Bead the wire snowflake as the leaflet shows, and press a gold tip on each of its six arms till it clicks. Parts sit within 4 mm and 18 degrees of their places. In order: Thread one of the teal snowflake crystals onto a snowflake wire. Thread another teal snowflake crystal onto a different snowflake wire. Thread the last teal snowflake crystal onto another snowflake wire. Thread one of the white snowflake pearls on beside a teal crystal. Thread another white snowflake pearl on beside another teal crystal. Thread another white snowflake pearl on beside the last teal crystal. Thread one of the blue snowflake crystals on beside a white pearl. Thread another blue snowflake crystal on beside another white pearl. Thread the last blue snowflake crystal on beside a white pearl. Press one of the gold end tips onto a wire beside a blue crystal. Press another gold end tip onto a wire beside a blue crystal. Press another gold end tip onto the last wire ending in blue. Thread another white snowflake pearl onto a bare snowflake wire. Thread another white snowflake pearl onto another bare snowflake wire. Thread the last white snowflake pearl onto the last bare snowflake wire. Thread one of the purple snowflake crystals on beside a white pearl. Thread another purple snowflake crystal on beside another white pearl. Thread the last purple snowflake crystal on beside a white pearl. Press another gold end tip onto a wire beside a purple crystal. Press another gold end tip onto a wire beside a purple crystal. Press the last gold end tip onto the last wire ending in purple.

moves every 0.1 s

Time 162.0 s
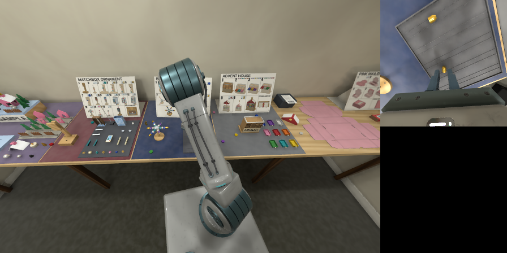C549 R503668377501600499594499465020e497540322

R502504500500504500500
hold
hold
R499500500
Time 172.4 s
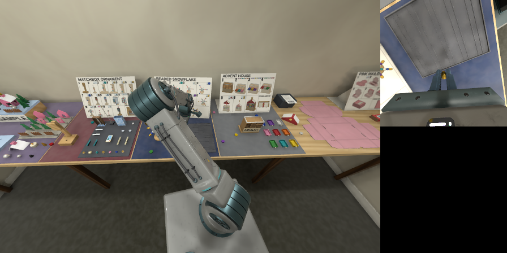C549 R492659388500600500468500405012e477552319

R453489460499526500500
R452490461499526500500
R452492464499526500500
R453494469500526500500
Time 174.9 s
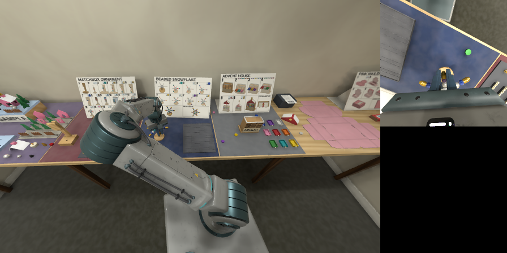C549 R456655372500600499415500447012e459557294

hold
hold
R500500500500500500514
R500500500500500500512
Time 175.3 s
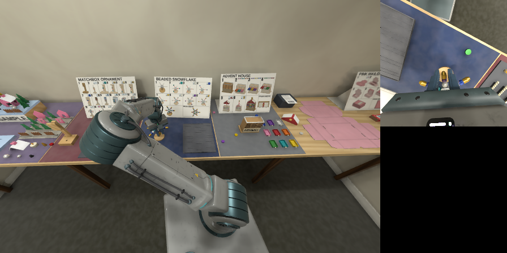C549 R456655372500600500415500447025e459556293

hold
hold
R501499499
R502494497
R504486495
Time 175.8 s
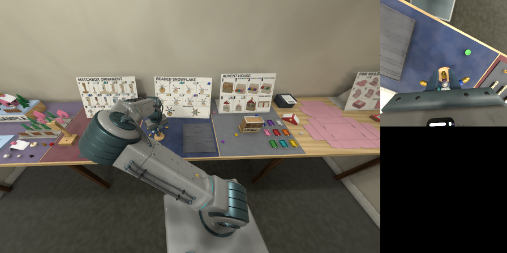C549 R456653371500600500415500447024e459556293

R507475490
R510465485
R512459482
R512458481
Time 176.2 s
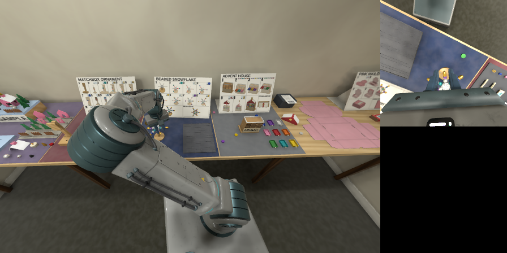C549 R460638365499600500415500447024e466546285

R511464484
R509471487e514487483
R507481492
R504488495
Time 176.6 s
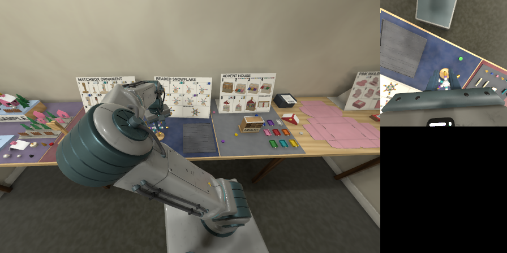C549 R464627360499600500415500447024e473539278

R502494498
hold
hold
hold
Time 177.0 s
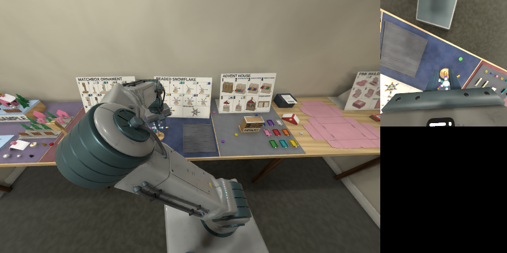C549 R464626360500600500415500447024e474539277

hold
hold
hold
hold
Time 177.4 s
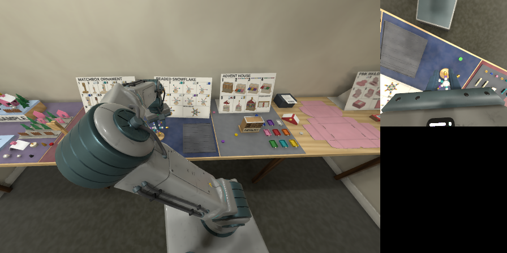C549 R464626360500600500415500447024e473539277

hold
hold
hold
hold
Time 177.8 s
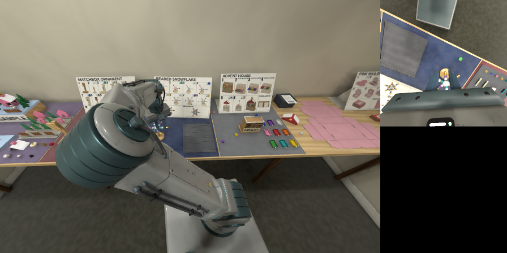C549 R464626360500600500415500447024e473539277

done
